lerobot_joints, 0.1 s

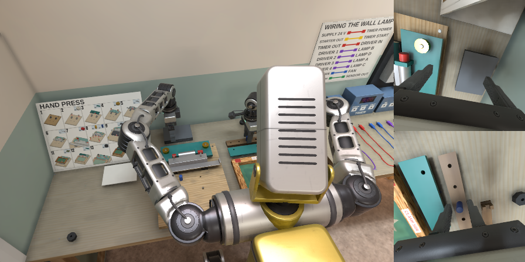R joints 101 23 -110 78 -76 77 -39, 519 -115 33, 0 0 -100, 100 0 0, 34. L joints 107 28 -115 59 112 -83 -63, 577 231 92, 0 -1 -100, 100 0 0, 110. Torso joints 321. Base. Camera -216 229 814, 72 -10 -68, -17 -99 -3
{"right_j1.pos": 101.1, "right_j2.pos": 23.3, "right_j3.pos": -110.2, "right_j4.pos": 77.9, "right_j5.pos": -76.4, "right_j6.pos": 76.9, "right_j7.pos": -38.7, "right_grip.pos": 31, "left_j1.pos": 106.9, "left_j2.pos": 27.9, "left_j3.pos": -115.0, "left_j4.pos": 59.3, "left_j5.pos": 111.8, "left_j6.pos": -83.4, "left_j7.pos": -63.2, "left_grip.pos": 100, "t1.pos": 320.9, "forward.pos": 0.0, "left.pos": 0.0, "turn_left.pos": 0.0}

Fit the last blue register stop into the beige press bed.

{"right_j1.pos": 101.1, "right_j2.pos": 23.3, "right_j3.pos": -110.2, "right_j4.pos": 77.9, "right_j5.pos": -76.4, "right_j6.pos": 77.0, "right_j7.pos": -38.7, "right_grip.pos": 6, "left_j1.pos": 106.9, "left_j2.pos": 27.8, "left_j3.pos": -115.0, "left_j4.pos": 59.3, "left_j5.pos": 111.8, "left_j6.pos": -83.4, "left_j7.pos": -63.2, "left_grip.pos": 100, "t1.pos": 320.9, "forward.pos": 0.1, "left.pos": 0.1, "turn_left.pos": 0.0}
